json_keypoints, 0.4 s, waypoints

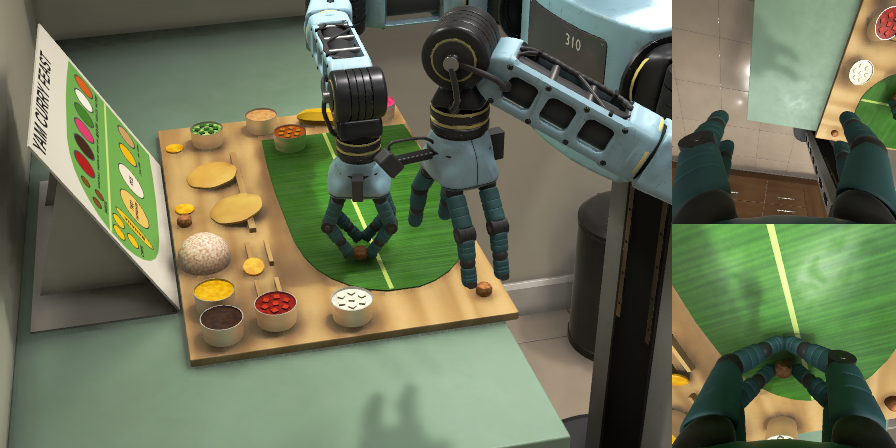R 428 13 36, 0 0 -100, -91 42 0, 0, tips 19 -6 129, 19 7 128, -19 16 131, -19 -17 131. L 440 322 212, 0 0 -100, 0 -100 0, 112, tips 19 66 131, 19 -66 131, -19 -66 131, -19 66 131. Base. Camera 911 1238 843, -29 -81 -51, -93 36 -3
{"right": {"points": [428.2, 13.2, 156.1, 437.2, 8.9, 36.1, 419.1, 17.3, 36.1], "thumb": [18.6, -6.0, 128.8], "index": [18.6, 6.8, 127.8], "middle": [-18.6, 15.7, 130.9], "ring": [-18.6, -17.1, 130.9]}, "left": {"points": [440.0, 322.4, 332.3, 439.8, 256.2, 212.4, 439.7, 387.9, 212.1], "thumb": [18.6, 66.1, 131.0], "index": [18.6, -66.1, 131.0], "middle": [-18.6, -66.1, 131.0], "ring": [-18.6, 66.1, 131.0]}, "base": [0.0, 0.0, 0.000]}

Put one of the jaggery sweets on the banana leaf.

{"right": {"points": [428.8, 12.8, 153.9, 446.0, 4.8, 33.9, 411.9, 20.6, 33.8], "thumb": [18.6, -19.8, 130.8], "index": [18.6, 19.8, 130.3], "middle": [-18.6, 19.8, 130.4], "ring": [-18.6, -20.1, 130.5]}, "left": {"points": [440.0, 322.1, 332.2, 439.9, 256.1, 212.3, 439.8, 387.8, 212.2]}, "base": [-0.1, -0.1, 0.000]}
